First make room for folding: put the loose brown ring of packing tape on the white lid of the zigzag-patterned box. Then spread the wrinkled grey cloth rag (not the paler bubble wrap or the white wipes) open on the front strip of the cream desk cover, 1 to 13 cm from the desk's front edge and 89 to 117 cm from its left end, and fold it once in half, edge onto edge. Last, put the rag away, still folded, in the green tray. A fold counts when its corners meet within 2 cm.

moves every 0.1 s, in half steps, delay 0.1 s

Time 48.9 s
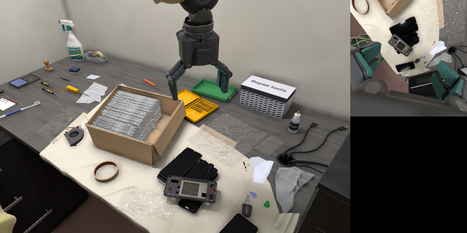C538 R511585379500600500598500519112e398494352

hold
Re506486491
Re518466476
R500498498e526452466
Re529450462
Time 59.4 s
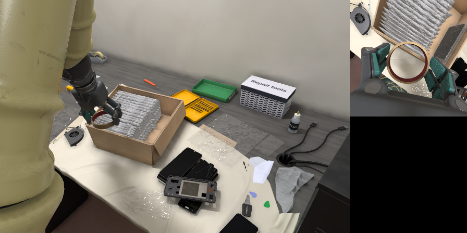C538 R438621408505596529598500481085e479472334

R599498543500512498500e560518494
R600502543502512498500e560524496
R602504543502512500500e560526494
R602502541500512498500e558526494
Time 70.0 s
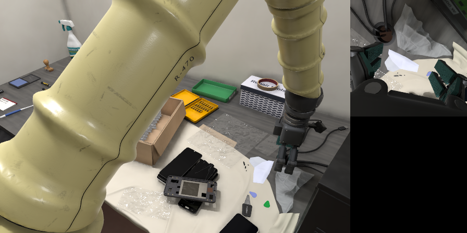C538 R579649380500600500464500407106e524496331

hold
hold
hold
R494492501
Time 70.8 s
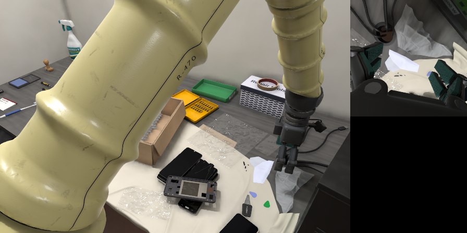C538 R579649381500600500464500407106e523496331

R518508500500508500460
R539518502500514500460
R558526505500520500460
R566530503500526500460
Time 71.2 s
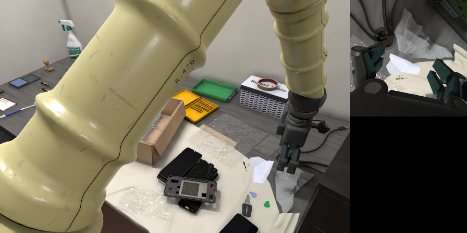C538 R583651381500600500459500409090e525499332

R558528505500524500460
R545530501500520500472
R529534500502514498500
R512538500
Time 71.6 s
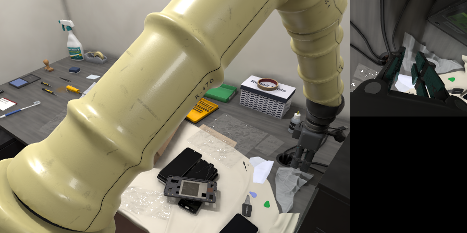C538 R596658382499600500444499417023e531509336

R500536498
R493532497
R489516498
hold
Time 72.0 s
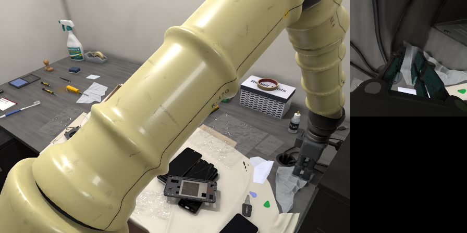C538 R599667382500600500442500419023e533513338

hold
R494506499
hold
hold
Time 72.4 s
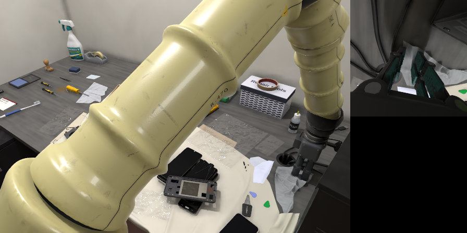C538 R598667382500600501442501419024e533513338

hold
hold
R502506500498498500490
R502506500498500502490
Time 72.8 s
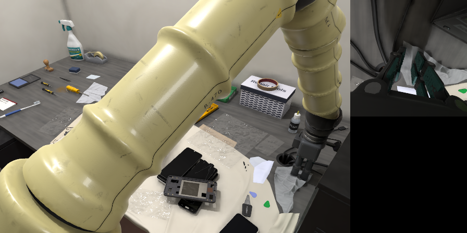C538 R598667382501600501442501419024e534515338

R502508500498500502490
R502504500500500500493
R502502500500500500495
hold
